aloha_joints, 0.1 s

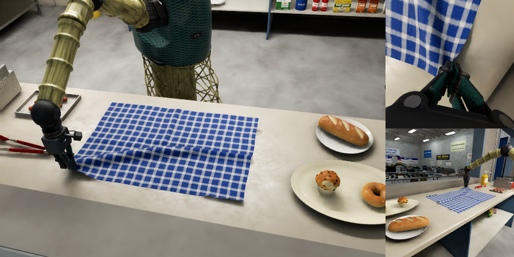R joints 137 36 -27 65 -5 -61 91, 699 -837 47, 0 0 -100, 73 -68 0, 2. Torso joints 549. Camera 1691 -840 940, -67 35 -66, 51 86 -6
[2.394, 0.628, -0.478, 1.137, -0.084, -1.069, 1.591, 0.02, 0.549]

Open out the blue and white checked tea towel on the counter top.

[2.369, 0.639, -0.468, 1.115, -0.080, -1.069, 1.586, 0.02, 0.549]
